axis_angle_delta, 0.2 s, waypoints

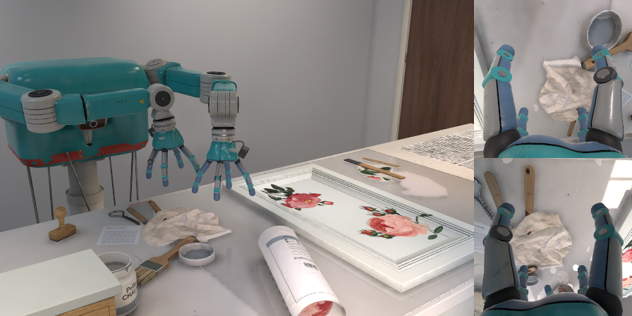R 453 114 113, 9 11 -99, 70 70 14, 126, tips 0 -73 123, 72 0 123, 0 72 123, -72 0 123. L 640 155 114, 14 -10 -98, 69 -70 17, 126, tips 0 73 123, 73 0 123, 0 -73 123, -73 0 123. Camera 1605 -476 566, -78 54 -30, 57 82 1

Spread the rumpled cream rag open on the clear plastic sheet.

right position: 0.0 0.0 0.0; thumb: 0.0 0.1 0.0; index: -0.1 0.0 0.0; middle: 0.0 -0.1 0.0; ring: 0.1 0.0 0.0
left position: 0.0 0.0 -0.1; thumb: 0.0 -0.1 0.0; index: -0.1 0.0 0.0; middle: 0.0 0.1 0.0; ring: 0.1 0.0 0.0
